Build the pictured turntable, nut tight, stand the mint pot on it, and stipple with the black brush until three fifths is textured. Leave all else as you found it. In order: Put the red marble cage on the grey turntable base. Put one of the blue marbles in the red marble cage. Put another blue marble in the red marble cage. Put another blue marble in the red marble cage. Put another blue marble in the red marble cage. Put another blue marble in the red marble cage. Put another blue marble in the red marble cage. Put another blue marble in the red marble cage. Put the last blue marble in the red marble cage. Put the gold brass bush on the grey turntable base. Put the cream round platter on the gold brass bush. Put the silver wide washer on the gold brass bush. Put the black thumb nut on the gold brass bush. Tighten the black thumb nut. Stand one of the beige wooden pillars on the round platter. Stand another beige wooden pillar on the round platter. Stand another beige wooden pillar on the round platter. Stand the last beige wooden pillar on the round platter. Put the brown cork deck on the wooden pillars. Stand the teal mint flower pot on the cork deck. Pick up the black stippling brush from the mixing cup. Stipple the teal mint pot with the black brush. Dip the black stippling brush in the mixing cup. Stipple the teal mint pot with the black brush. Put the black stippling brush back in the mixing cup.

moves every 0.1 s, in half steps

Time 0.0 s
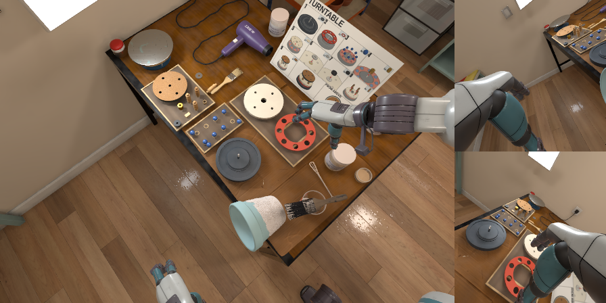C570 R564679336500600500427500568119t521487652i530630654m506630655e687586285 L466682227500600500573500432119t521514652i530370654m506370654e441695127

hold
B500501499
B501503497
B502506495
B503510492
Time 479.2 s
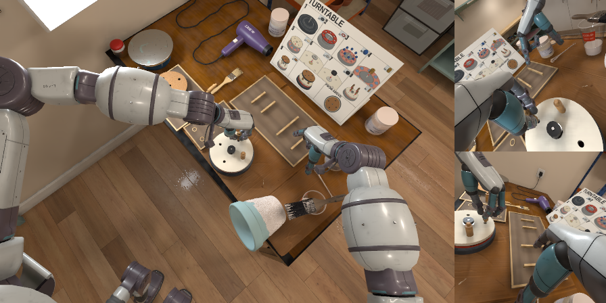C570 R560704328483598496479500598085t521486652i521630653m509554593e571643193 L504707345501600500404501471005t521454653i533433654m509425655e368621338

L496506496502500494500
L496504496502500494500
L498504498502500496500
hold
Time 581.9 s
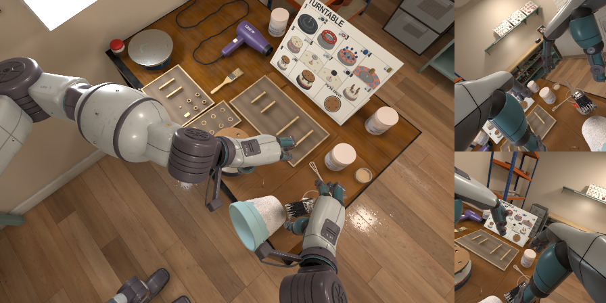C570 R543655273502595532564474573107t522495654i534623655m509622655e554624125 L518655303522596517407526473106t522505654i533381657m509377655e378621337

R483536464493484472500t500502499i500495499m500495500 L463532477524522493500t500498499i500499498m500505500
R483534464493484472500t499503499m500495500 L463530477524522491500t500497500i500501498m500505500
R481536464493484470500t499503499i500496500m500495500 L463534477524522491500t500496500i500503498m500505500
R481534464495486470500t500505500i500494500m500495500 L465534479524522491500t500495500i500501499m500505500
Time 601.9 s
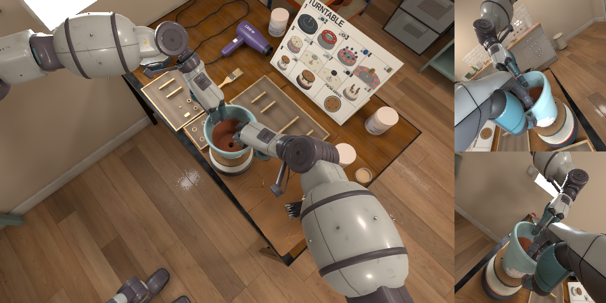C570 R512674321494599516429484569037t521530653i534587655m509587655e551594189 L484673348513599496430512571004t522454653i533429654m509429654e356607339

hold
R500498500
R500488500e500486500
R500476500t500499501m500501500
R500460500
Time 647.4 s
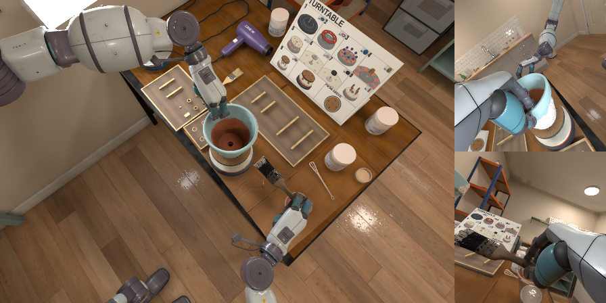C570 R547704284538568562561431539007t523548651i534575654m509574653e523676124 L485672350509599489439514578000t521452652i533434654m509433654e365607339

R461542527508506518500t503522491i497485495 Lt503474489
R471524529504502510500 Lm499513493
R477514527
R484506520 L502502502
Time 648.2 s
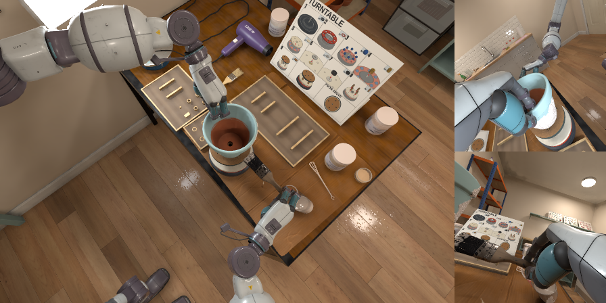C570 R540707290536568563565433535007t521549651i533575655m509576654e517683131 L485672350509599489439514578000t522453652i534434654m509433654e365607340

hold
Ri498486495m499486494
hold
Lt501474489
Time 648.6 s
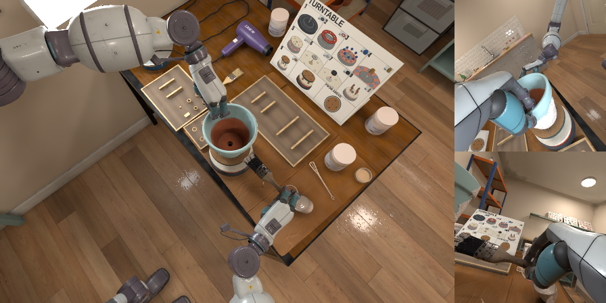C570 R540707290536568564565433535007t521549651i533575655m509576654e517683131 L485672350509599489439514578000t522453652i534434654m509433654e365607340

hold
hold
Rt506521492m499485493
hold
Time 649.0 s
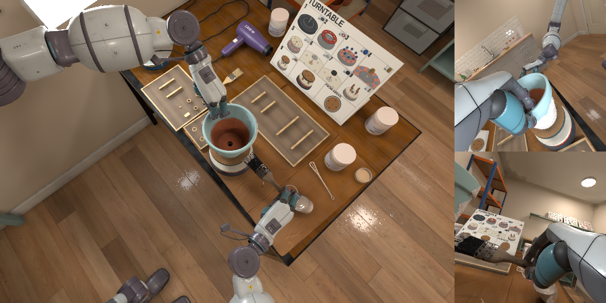C570 R540707290536568564565433535007t521548651i533575655m509576654e517683131 L485672350509599489439514578000t522453652i534434654m509433654e365607340

hold
hold
hold
R498498502t507521491
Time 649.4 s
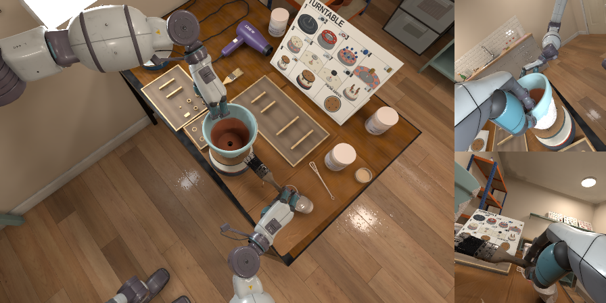C570 R540707290536568564565433535007t521548651i533575655m509576654e517683131 L485672350509599489439514578000t522453652i534434654m509433654e365607340

R500496498
R504494498500500504500
R506492500502500506500
R508490500502500508500
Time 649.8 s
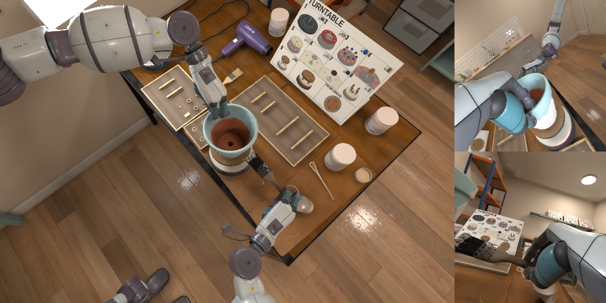C570 R541707290534569564567434535007t522548651i533575654m509575654e518683131 L485672350509599489439514578000t522452652i534434654m509433654e365607340

R508492498502500508500e510488496
R510490496504500510500m499489495
R512490496504500512500
R514492496504500514500
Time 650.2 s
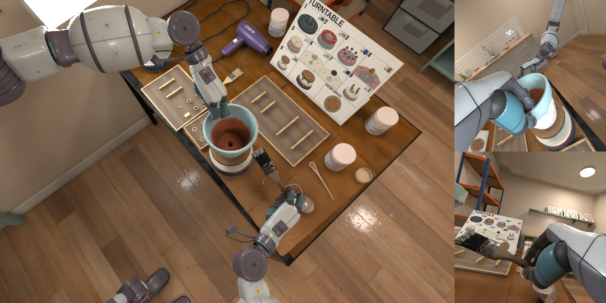C570 R542705289529570565571438534007t524547652i533575654m508573653e520681129 L485672350509599489439514578000t522452652i534434654m509433654e365607339

R516490496504500514500
R516492496504500516500
R516490496504500516500
R516492496504500514500
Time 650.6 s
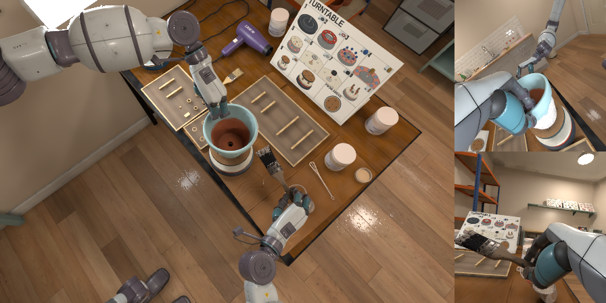C570 R545703288522570568577445532007t524547652i533575654m508573653e521679128 L485672350509599489439514578000t522452652i534434654m509433654e365607339

R518492496504500514500
R518492494504500514500
R516492494504500514500
R514494496504500512500e514486492
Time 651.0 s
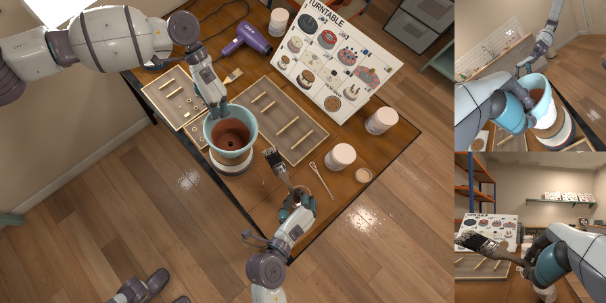C570 R548701287515570570583452530007t524547652i533575654m508573653e523677126 L485672350509599489439514578000t522452652i534434654m509433654e365607339

R512496498502500510500
R508498498502500506500 Lt500475489
hold
hold
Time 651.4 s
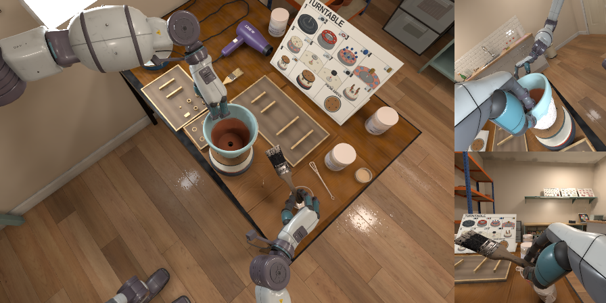C570 R550701287512570571584455530007t524547652i533575654m508573653e525675125 L485672350509599489439514578000t521452652i534434654m509433654e365607339

Rt502523491m500490496
hold
L500502500500500502500
hold
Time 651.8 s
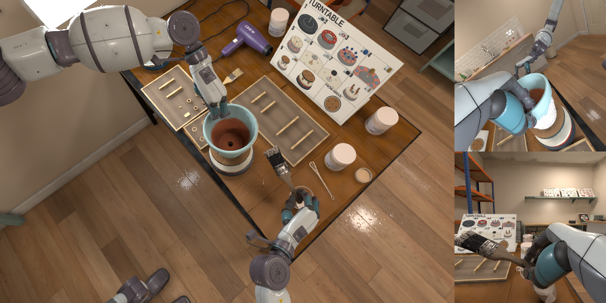C570 R550701287512570571584455530007t523547652i533575654m509573653e525675125 L485672350509599489439514578000t521452652i534434654m509433654e365607339

hold
hold
hold
hold
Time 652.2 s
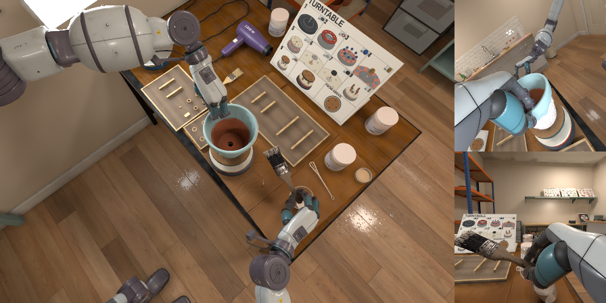C570 R549701287512570571584455530007t523547652i533575654m509573653e525675125 L485672350509599489439514578000t521453652i534434654m509433654e365607339

hold
hold
hold
hold
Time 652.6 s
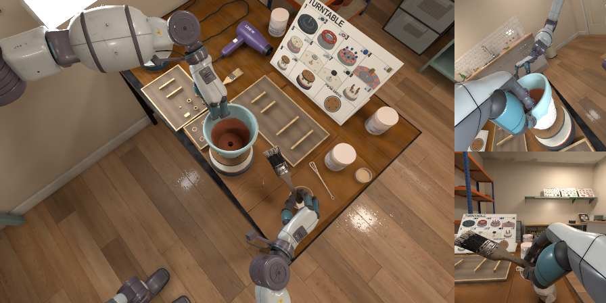C570 R549701287512570571584455530007t523547652i533575654m509573653e525675125 L485672350509599489439514578000t521453652i534434654m509433654e365607339

R504498500500500504500
R510498498502500508500
R516496496504500512500
R518496494504500514500
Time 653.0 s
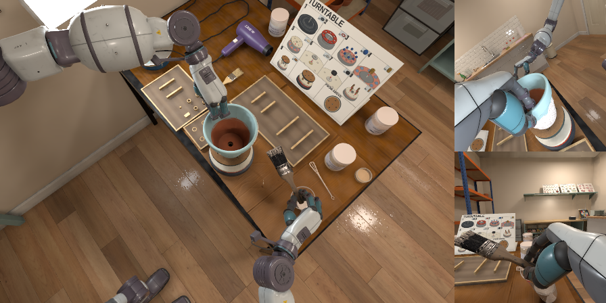C570 R551700286509569572586458529007t523547652i533575654m509573653e525674124 L485672350509599489439514578000t521453652i534434654m509433654e365607339

R520494494504500516500
R520494494506500516500
R520494494506500518500
R520496494506500518500
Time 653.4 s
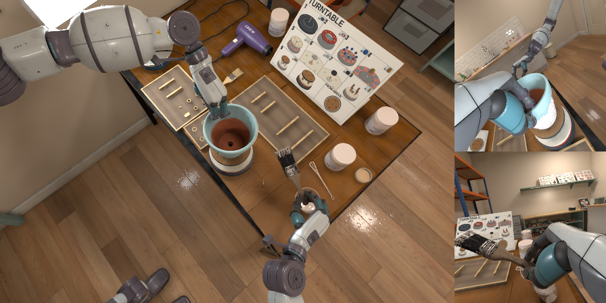C570 R554699285501567574590467528007t523547652i533575654m509573653e527672122 L485672350509599489439514578000t521453652i534434654m509433654e365607340

R522496493506500516500
R522498491504500516500
R522496491504500516500
R522496493506500516500
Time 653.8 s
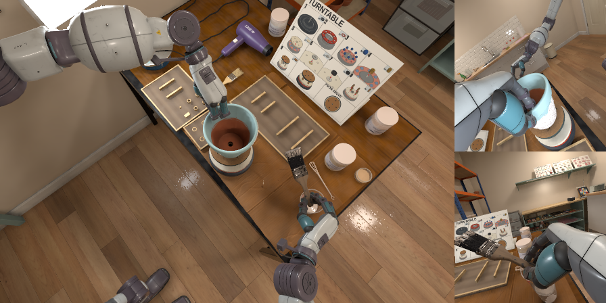C570 R559698284493564577594478527007t523547652i533575654m509573653e529669120 L485672350509599489439514578000t521453652i534434654m509433654e365607339

R520498496506500516500
R518500494504500516500e512482492
R516500494504500514500
R516500494504500512500
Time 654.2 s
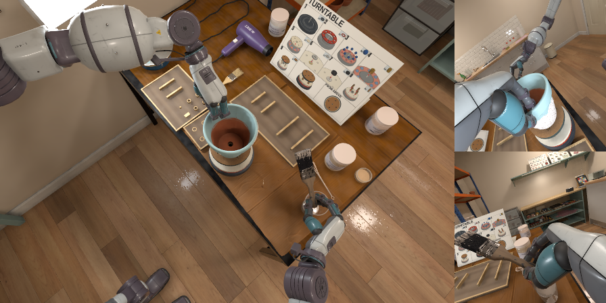C570 R562698283487560579595486526007t523547652i533575654m509573653e531666119 L485672350509599489439514578000t521453652i534434654m509433654e365607339

R512502496504500510500 Lt499475489
R510500496502500508500
R504500498
hold
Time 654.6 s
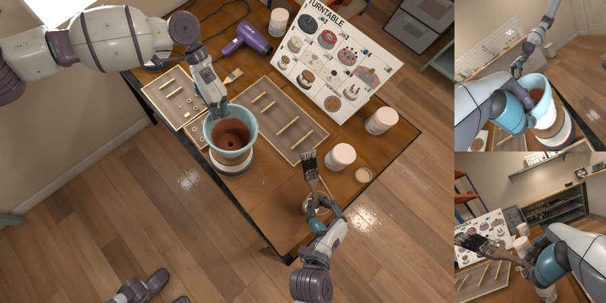C570 R564698282484558580596491526007t523547652i533575654m509573653e532665118 L485672350509599489439514578000t521453652i534434654m509433654e365607339

Rt501523490m499490495
hold
hold
hold
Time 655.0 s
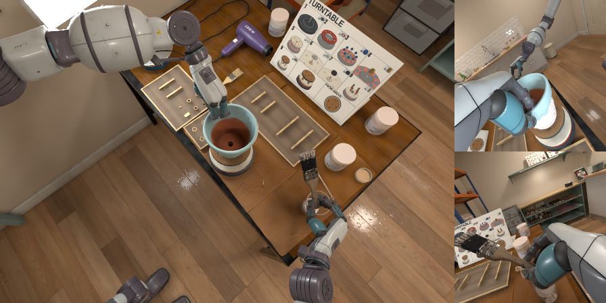C570 R564698282484558580596491526007t523547651i533575654m508573653e532665118 L485672350509599489439514578000t521453652i534434654m509433654e365607339

hold
hold
hold
hold
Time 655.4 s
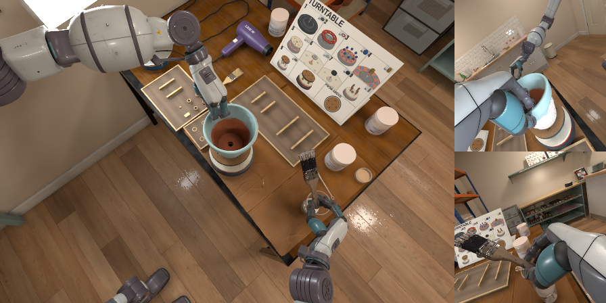C570 R564698282484558580596491526007t523547651i533575654m508573653e532665118 L485672350509599489439514578000t521453652i534434654m509433654e365607339

hold
hold
hold
hold
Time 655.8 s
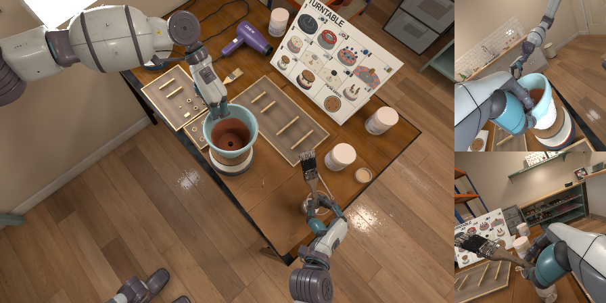C570 R564698282484558580596491526007t523547651i533575654m508573653e532665118 L485672350509599489439514578000t521453652i534434654m509433654e365607339

hold
hold
hold
hold
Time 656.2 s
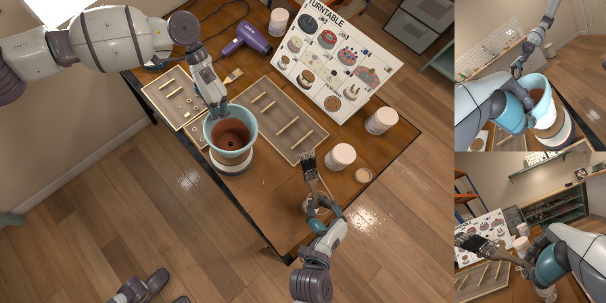C570 R564698282484558580596491526007t523547651i533575654m508573653e532665118 L485672350509599489439514578000t521453652i534434654m509433654e365607339

hold
hold
hold
hold
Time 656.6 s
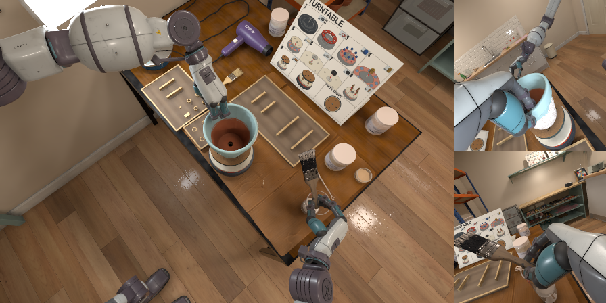C570 R564698282484558580596491526007t523547651i533575654m508573653e532665118 L485672350509599489439514578000t521453652i534434654m509433654e365607339

hold
R500494500
R500488500
R500478502
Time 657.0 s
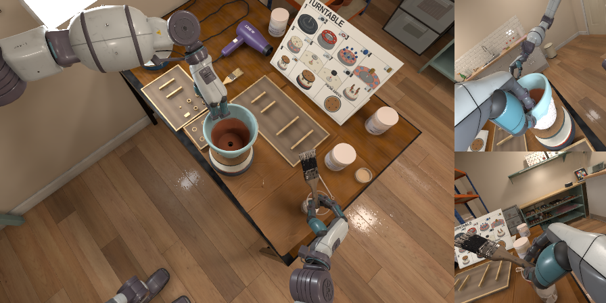C570 R564697282484558580596491526007t523547651i533575654m508573653e532665118 L485672350509599489439514578000t521453652i534434654m509433654e365607339

R500472502
R500462500e516478498
R502460498500498500500
R510462498494492496500m500491496
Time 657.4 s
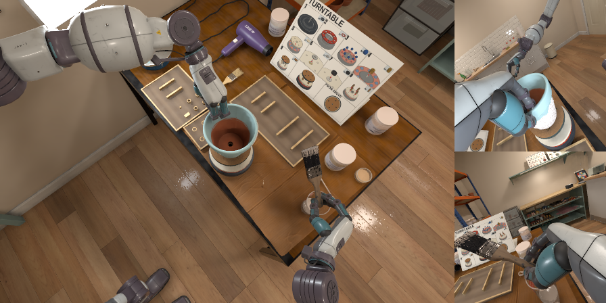C570 R564690282484558580596490526007t523547651i533575654m508573653e535661117 L485672350509599489439514578000t521453652i534434654m509433654e365607339

R518472496488486492500
R524482493484482490500
R524492491482478490500
R524494491480478490500
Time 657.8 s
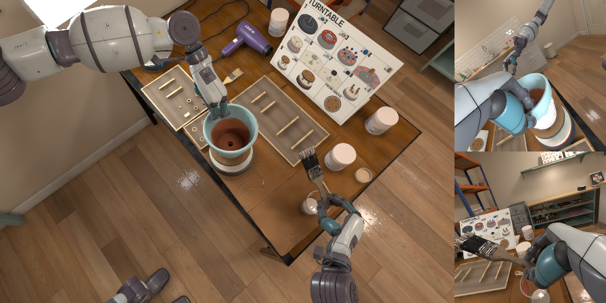C570 R568686280478568570591488540007t522547651i533575654m508574653e542649117 L485672350509599489439514578000t521453652i534434654m509433654e365607339

R526494491480478488500
R524494491480478488500
R526494491482478488500
R526494491482480490500 Lt499475490m499514492
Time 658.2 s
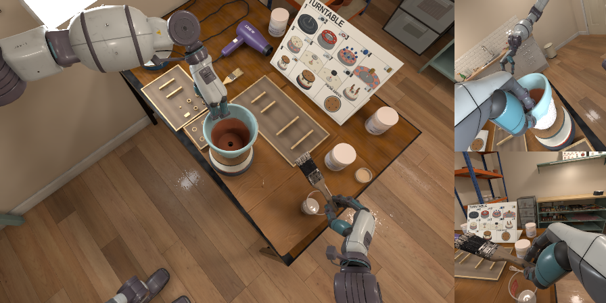C570 R573686278475579557583487555007t522547651i533575654m508574653e549635119 L485672350509599489439514578000t521453652i534434654m509433654e365607339

R524494493482480490500
R522492493480480490500
R522494493480478488500e523444521 Lm498512493
R522494493482478488500
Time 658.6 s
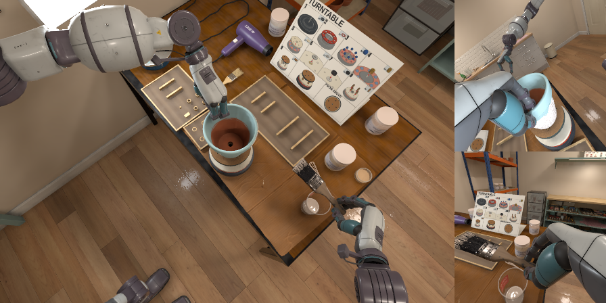C570 R577686276474587542573489568007t522547651i533575654m508574653e554624122 L485672350509599489439514578000t521453652i534435654m510434653e365607339

R524494493482478490500
R522492493482480490500
R522496493480480490500
R518512492482480490500
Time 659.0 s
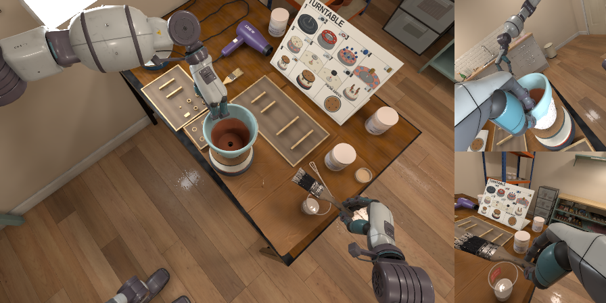C570 R582685274476593526562494578007t522547651i533575654m508574653e556617127 L485672350508599489439514578000t521453652i534434654m510434653e365607340

R516524492484482490500
R514536490488488492500
R510534494492492494500
R508532496494494498500e500502512
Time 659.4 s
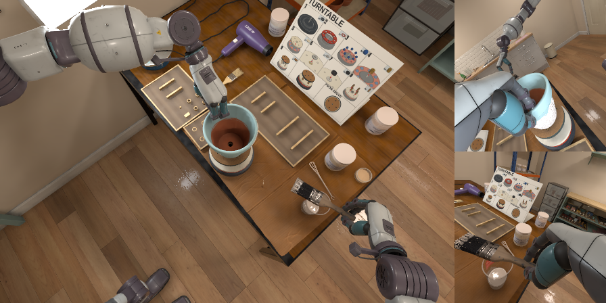C570 R584691272478596518555497583007t522547651i533575654m508574653e557618130 L485672350508599489439514578000t521453652i534435654m510434653e365607340

R504526498
R504518500
R500514498
R500508500500500498500
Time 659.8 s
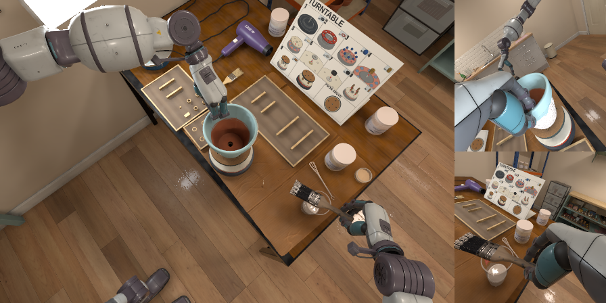C570 R585696271478596516554498584007t522547651i533575654m508574653e557618132 L485672350508599489439514578000t521453652i534434654m510434653e365607340

hold
R498500500
Lt501474489
hold
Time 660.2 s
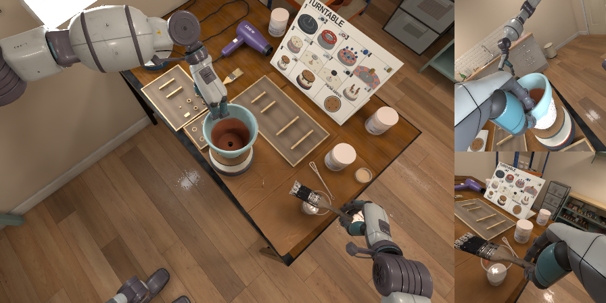C570 R584696271479597516554498584007t522547651i533575654m508574653e557618132 L485672350508599489439514578000t521453652i534434654m510434653e365607340

hold
R500502500502500502500
R500504500504500500500
R500506500504500500500
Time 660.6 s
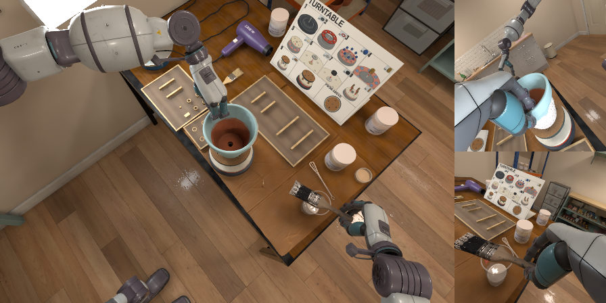C570 R585696271479596517554497584007t522547651i533575654m508574653e557619131 L485672350508599489439514578000t521453652i534434654m510434653e365607340

R498506500504502500500
R500506500506502500500
R500506500
R500506502506500500500
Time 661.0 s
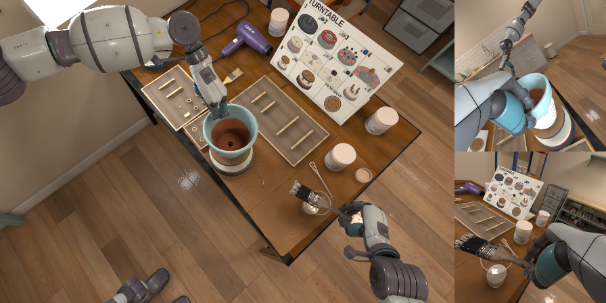C570 R585697271480596520554494584007t522547651i533575654m508574653e556620130 L485672350508599489439514578000t521453652i534434654m510434653e365607340

R498506502
R498506500504500500500
hold
R500502500
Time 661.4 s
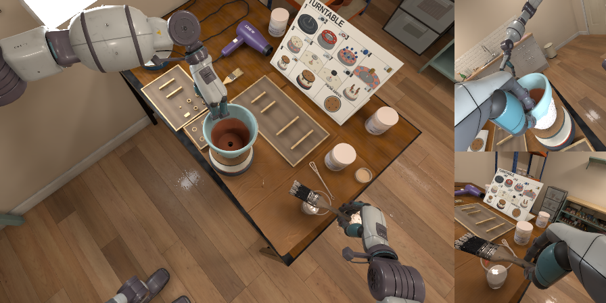C570 R584698272480595522554492584007t522547651i533575654m508574653e556621129 L485672350508599489439514578000t521453652i534434654m510434653e365607340

hold
hold
hold
Rt501517493i499489496m500493497
